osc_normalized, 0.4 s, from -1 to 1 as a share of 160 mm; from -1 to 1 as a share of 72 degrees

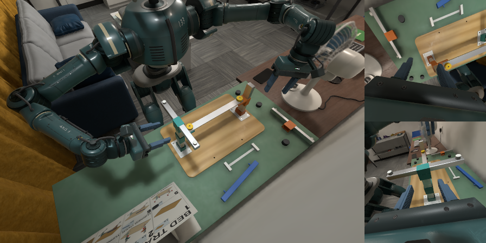R 410 -213 211, 1 93 -37, 100 -1 0, 62. L 500 242 228, 0 -18 -98, -56 -82 15, 62. Base. Camera 692 -286 697, -48 27 -83, 54 84 -4

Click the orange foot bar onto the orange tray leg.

[0.000, 0.000, 0.000, 0.000, 0.000, 0.000, -0.13, 0.107, 0.105, -0.095, -0.023, 0.041, 0.222, -0.12, 0.000, 0.000, 0.000]
